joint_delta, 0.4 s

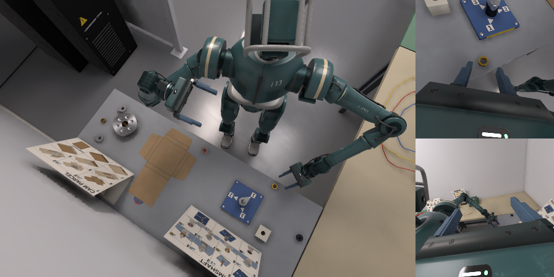R joints 57 47 0 122 -57 70 -5, 333 -149 596, 15 99 -7, 99 -15 -3, 110. L joints 72 76 -115 113 -95 10 -22, 406 255 65, 44 -54 -71, -78 -63 -1, 53. Torso joints 508. Base. Camera 619 -20 1304, -25 -13 -96, -28 96 -5

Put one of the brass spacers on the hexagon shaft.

L494490501492484496518500 B500500500
